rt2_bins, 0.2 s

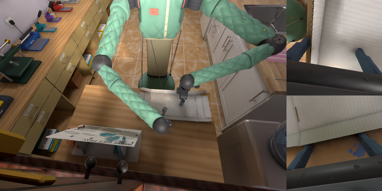R 815 51 18, -47 0 -88, 0 100 0, 110. L 618 195 18, -7 0 -100, 100 0 -7, 109. Base. Camera 1145 19 868, -52 -10 -85, -11 99 -5

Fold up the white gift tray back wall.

0 128 128 128 128 128 128 0 128 128 128 128 128 128 0 128 128 128
